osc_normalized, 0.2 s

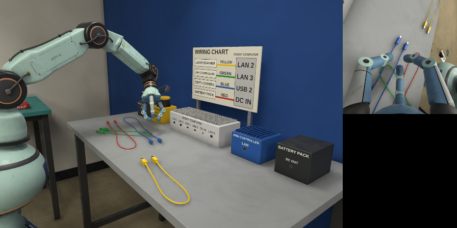R 527 -18 92, -29 -61 -74, -96 13 27, 25, tips 0 -25 146, 16 9 145, -16 9 145. Base. Camera -40 -974 381, 55 80 -24, 82 -57 0

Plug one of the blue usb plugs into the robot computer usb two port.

[0.024, -0.040, -0.065, -0.003, 0.103, 0.108, 0.81, 0.000, 0.018, 0.001, 0.011, 0.008, 0.008, -0.010, 0.008, 0.008, 0.000, 0.000, 0.000]
